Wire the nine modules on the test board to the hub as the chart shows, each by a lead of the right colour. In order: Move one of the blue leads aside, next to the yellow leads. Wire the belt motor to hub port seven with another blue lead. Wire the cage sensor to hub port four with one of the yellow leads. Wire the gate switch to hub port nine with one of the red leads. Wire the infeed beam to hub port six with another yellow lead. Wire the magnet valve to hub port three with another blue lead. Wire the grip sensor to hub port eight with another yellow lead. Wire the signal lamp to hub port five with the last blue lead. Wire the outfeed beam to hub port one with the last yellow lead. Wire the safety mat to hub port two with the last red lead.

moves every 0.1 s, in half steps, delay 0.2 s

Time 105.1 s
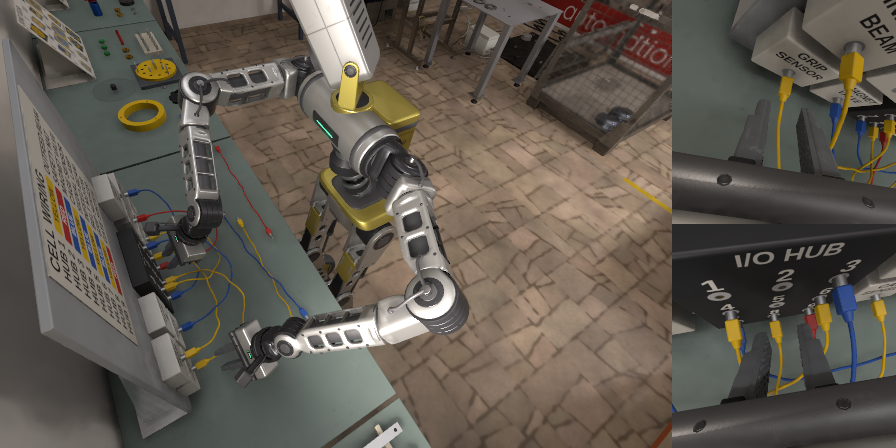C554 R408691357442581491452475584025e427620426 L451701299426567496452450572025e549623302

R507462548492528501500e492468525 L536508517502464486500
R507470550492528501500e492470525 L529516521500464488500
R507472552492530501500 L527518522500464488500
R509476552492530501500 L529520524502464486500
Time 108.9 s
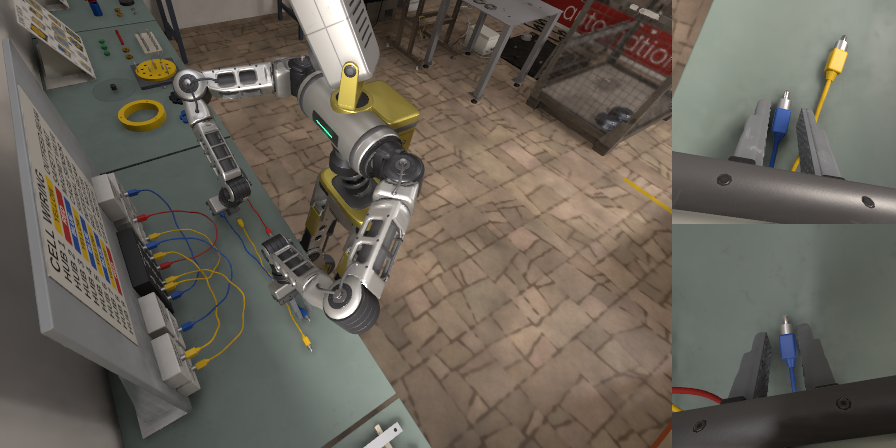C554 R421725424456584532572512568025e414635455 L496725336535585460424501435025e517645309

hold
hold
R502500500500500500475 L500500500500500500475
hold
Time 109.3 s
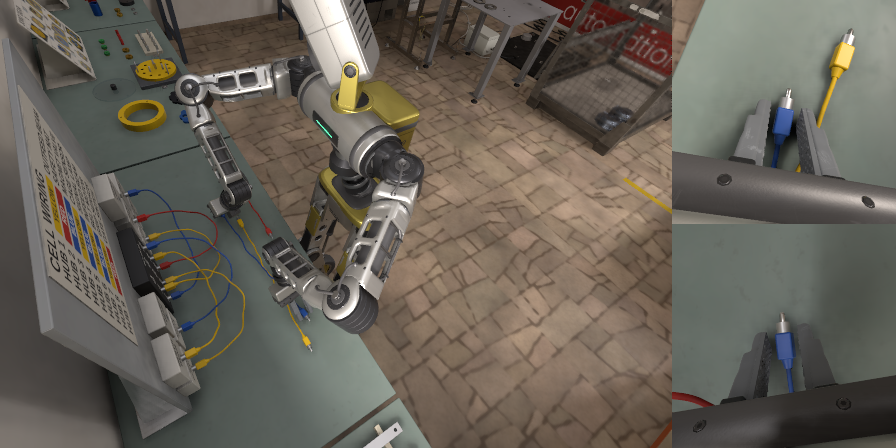C554 R421727424456584532572512568025e414638455 L496728336535585460424501435025e517646309

R500500500
hold
hold
hold
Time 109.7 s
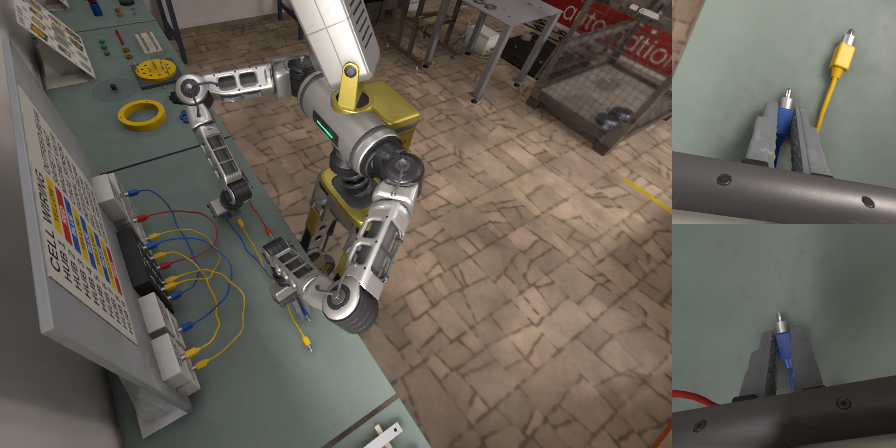C554 R421727424455584532572512568014e414638455 L496728336535585460424500435013e517646309

R502484502 L499482504
R504462503 L497460506
R504430499500494500500 L493432509500506500500
R502406498502488500500 L486410512500514500500
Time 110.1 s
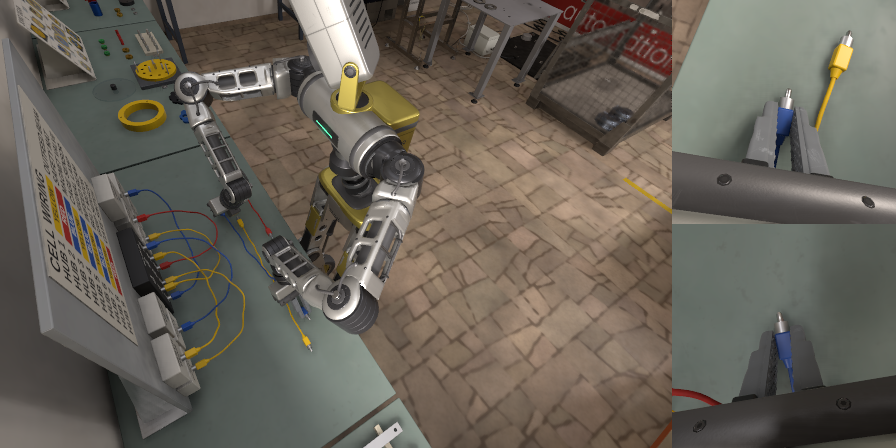C554 R421725424456584532572512568014e414637456 L496725337535585460424501435013e517646309

R495396495502482500500 L476402515500526500500e478432501
R487398492504476499500 L464406513498534500500e464420509
R479408491504472499500 L454420511498536500500
R474424486504470501500 L446440510500536500500e467432519
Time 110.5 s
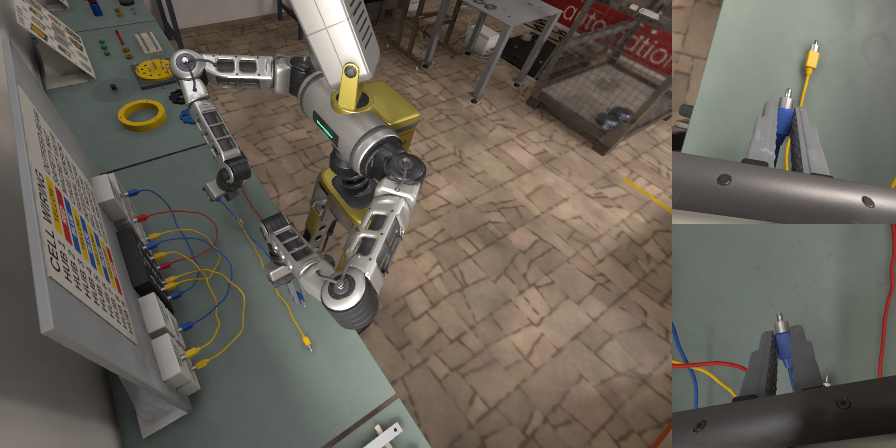C554 R421704423452584527564512576014e413625460 L492706339528585456415500447013e516636308

R470440481504470501500 L442460510500538500500
R466452481504470501500 L438472509500538500500
R467456479502470500500 L436478511500538500500
R469456477502470500500 L434480510500538500500
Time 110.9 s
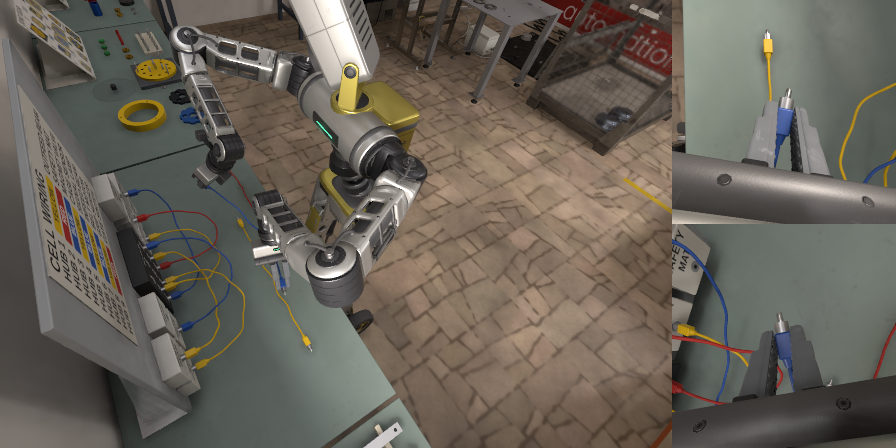C554 R415689420448583519545509589014e414613467 L480694342514585449404500473013e508622312

R469456477502470500500 L433480512500538502500
R469456477502470500500 L433482512500538502500
R471456476502470498500e509476524 L433484514500538500500
R474456474504470499500e509474520 L433482516500538500500
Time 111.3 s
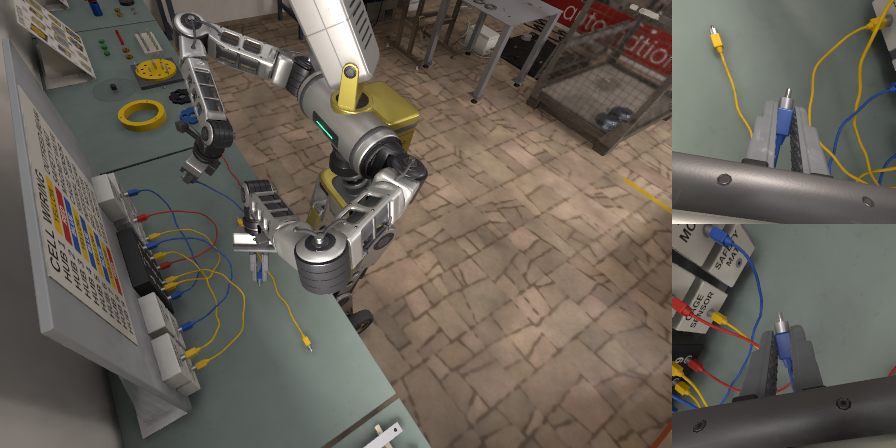C554 R408679415445583508524507597014e415608473 L465690344499585447400500501013e503618316

R476454474504470501500 L431482518500540502500
R476454474502470500500 L431484518500540502500
R476452472502470500500 L430484520500538500500
R476452472502470500500 L430484520500538500500e486502512
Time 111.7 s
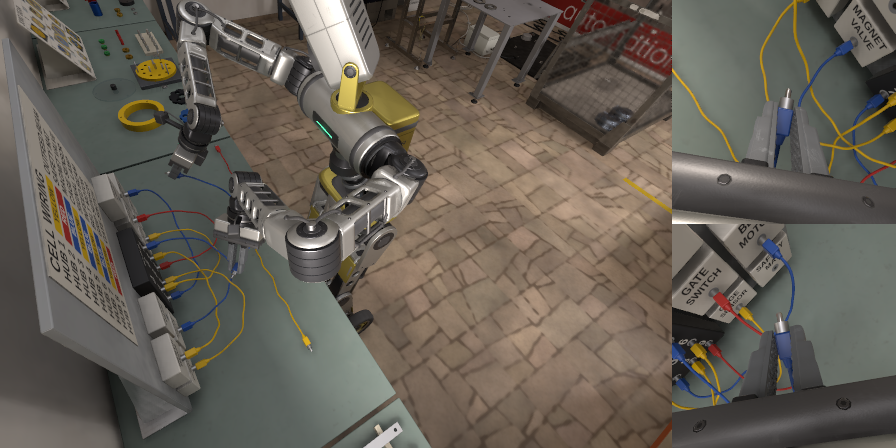C554 R402669409444583497501505600014e417603478 L450686347484585449405500530013e499615320

R478452470502470500500 L428486520500538502500
R478454470502470500500 L430488522500538500500
R478462470504470501500 L426498523500538500500
R476476468504470501500 L424510523500538502500
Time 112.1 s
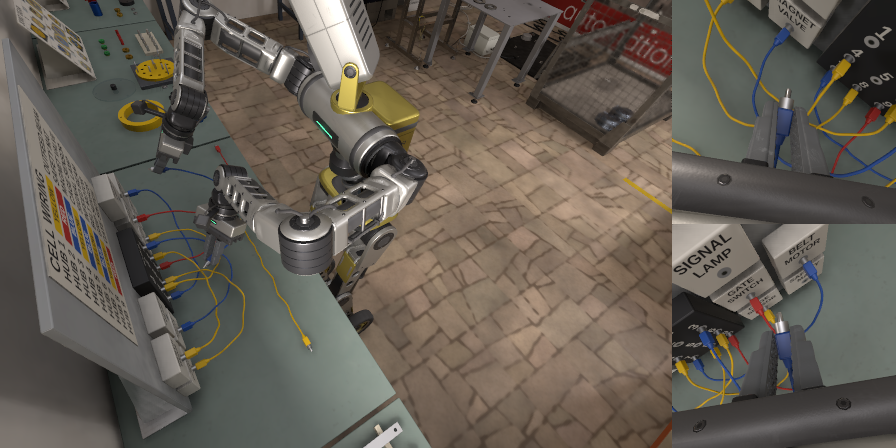C554 R397659403446583486479503598014e419600481 L435683352470585456417500556013e496615323

R473500464502470500500 L422534519500538502500
R471522463502470500500 L423554515500538500500
R472548468502476498500 L431576512502532500500
R476562474502482500500 L445584506502522502500
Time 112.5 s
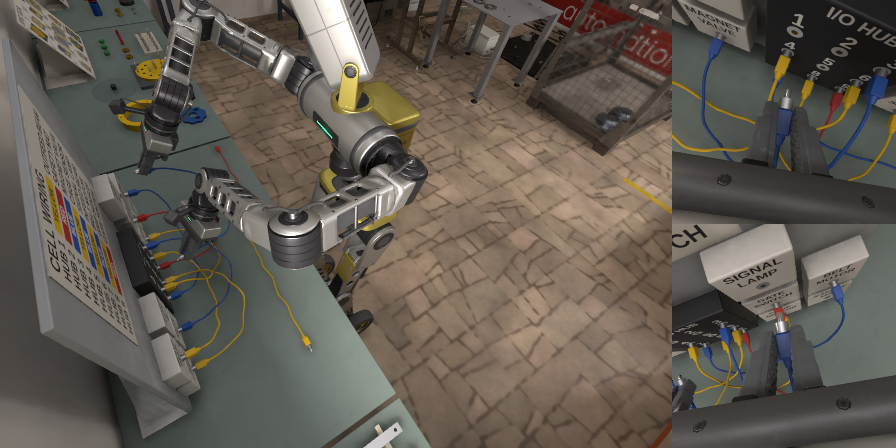C554 R392656396451584476457501590014e419601481 L418687356459584466436500577013e491618327

R483556481 L464570501500512502500
R490538488e494512485 L480548499
R495518495500500500500e499500494 L492524501
hold
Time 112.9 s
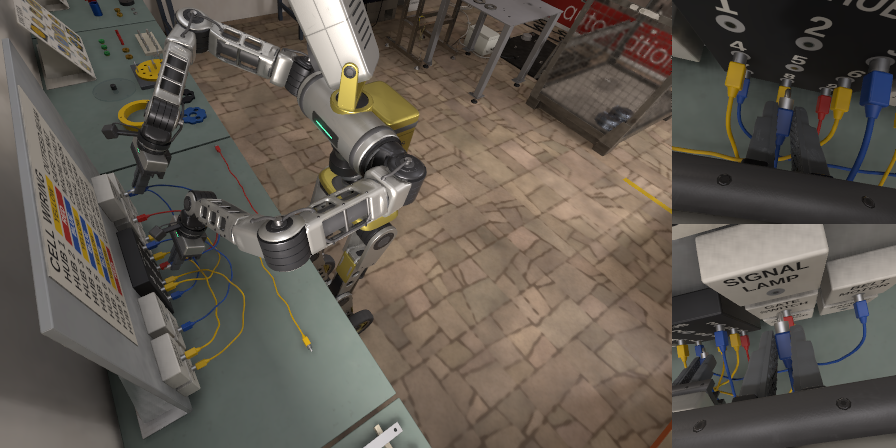C554 R387667390454584472448500585014e416607477 L407702357454584472448500585013e486628331

R502500500 L502502500
hold
hold
hold
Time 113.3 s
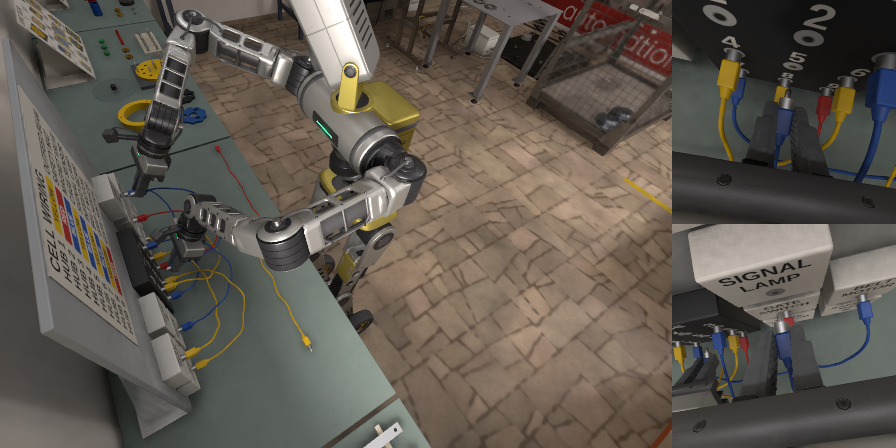C554 R387669390454584472448500585014e416607476 L407704358454584472448500585013e485630332

R491500495 L489500492
R483500489 L480500487500500498500
R481500489 L479502489
R483500489 L483502491
R485498492 L485500492
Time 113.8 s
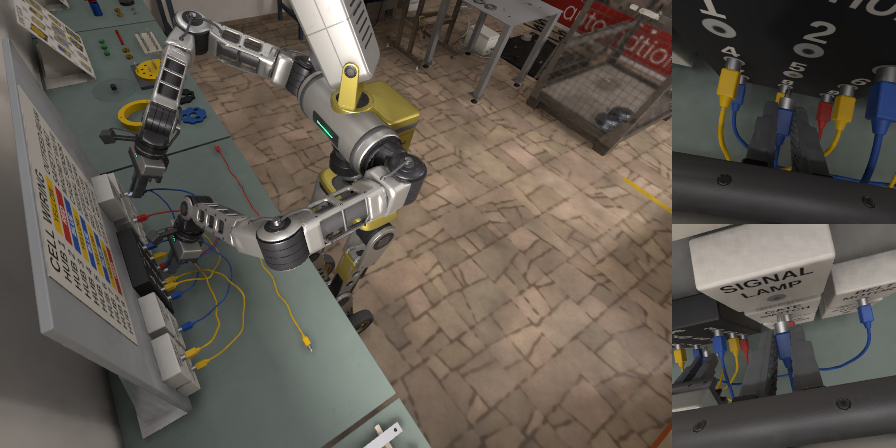C554 R385669389454584472448499585014e416607475 L405705356454585472448500585013e485631333

R485500492 L485498492
R485500490 L485500490
R482498487 L482500487
R480498487 L480502487
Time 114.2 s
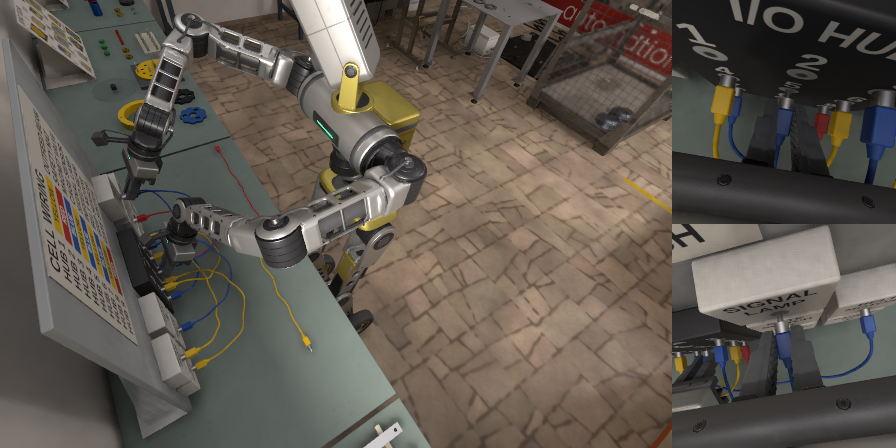C554 R382669388454585472448499585014e415608473 L402705354455585472448500585013e484632334

R478498487 L478502485
R478498487 L480502487
hold
hold
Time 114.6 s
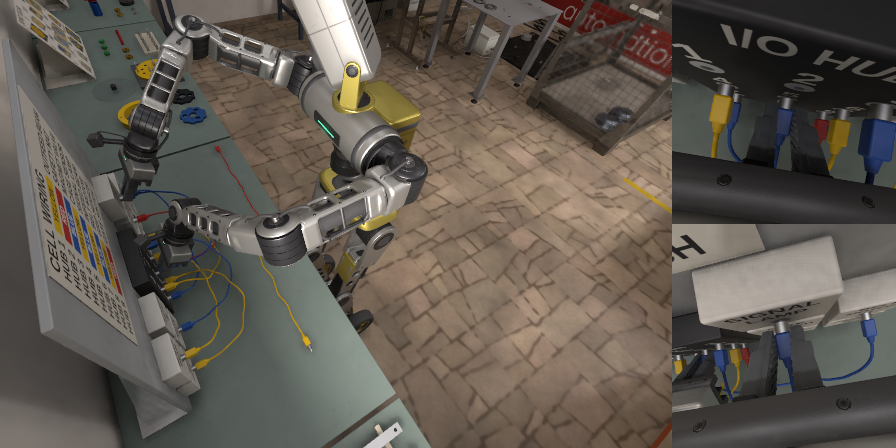C554 R381669387455585473448499585014e415609471 L400705354456585473448500585013e483632335

R491498495 L491502493
R496498497495500503512 L496502497499500504512
R498498498 L498502498
hold
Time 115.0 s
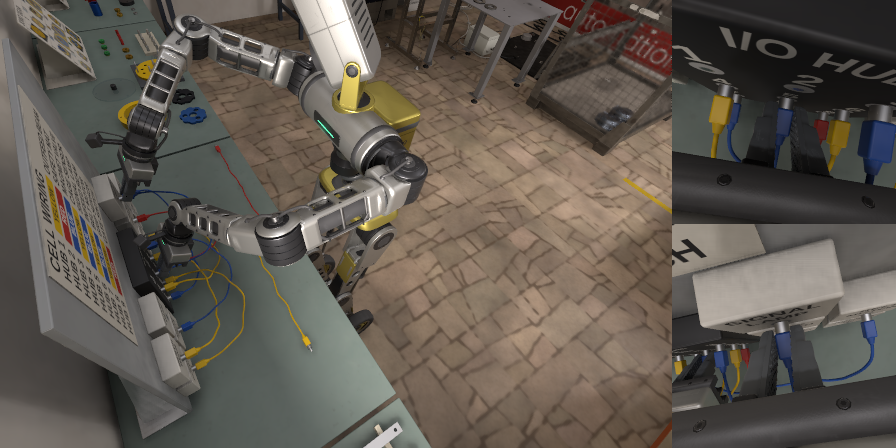C554 R381669387455585473448499585014e415609471 L400705354455585472448500585013e483632335

hold
R502498502 L502496502
R507488505 L507486505
R513474510 L513474508
